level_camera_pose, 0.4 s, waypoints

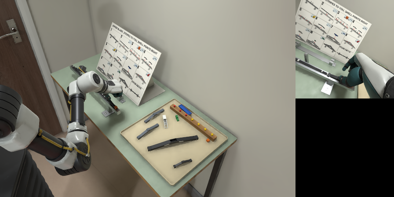R -171 800 878, -7 98 21, 78 -8 62, 8, tips 15 29 125, 16 61 126, 6 44 74, -10 41 66, -22 39 59. Base. Camera 916, 0 68 73, 100 0 0
R457700470493598521578492562008t500500500i500500500m500500500r500500500l500500500 B500500500

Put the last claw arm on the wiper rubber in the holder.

R476699452483598513595514526006t500502499
